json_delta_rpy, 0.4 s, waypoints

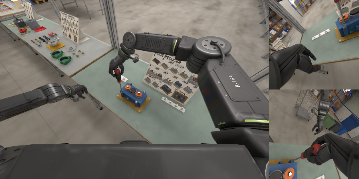R 499 101 1156, 0 0 -100, -30 95 0, 26, tips 12 20 104, 20 58 105, 5 59 105, -9 36 47, -18 35 43. L 421 324 1042, 0 0 -100, -99 17 0, 10, tips 13 -24 105, 13 -56 106, 5 -37 62, -9 -34 55, -18 -33 50. Base. Head 0 56. Camera 125 2 1549, 56 0 -83, 0 -100 0

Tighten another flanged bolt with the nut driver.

{"right": {"position": {"x": -0.4, "y": -0.7, "z": -1.8}, "rotation": {"roll": 0.1, "pitch": 0.1, "yaw": -14.4}, "grip": 0.14, "thumb": {"thumb_x": 2.3, "thumb_y": 21.0, "thumb_z": -6.1}, "index": {"index_x": -1.7, "index_y": -10.6, "index_z": -2.9}, "middle": {"middle_x": 0.0, "middle_y": -9.6, "middle_z": -3.2}, "ring": {"ring_x": -0.2, "ring_y": 0.2, "ring_z": -0.2}, "little": {"little_x": 0.4, "little_y": 0.0, "little_z": -0.1}}, "left": {"position": {"x": 0.1, "y": -0.2, "z": -0.1}, "thumb": {"thumb_x": -0.2, "thumb_y": 0.5, "thumb_z": 0.0}, "index": {"index_x": -0.1, "index_y": 0.2, "index_z": -0.1}, "middle": {"middle_x": -0.1, "middle_y": 0.7, "middle_z": -0.5}, "ring": {"ring_x": 0.0, "ring_y": 0.0, "ring_z": -0.3}, "little": {"little_x": 0.0, "little_y": -0.1, "little_z": 0.0}}, "base": {"forward": 0.0, "left": -0.1, "turn_left": 0.0}, "head": {"pan": -0.2, "tilt": 0.0}}
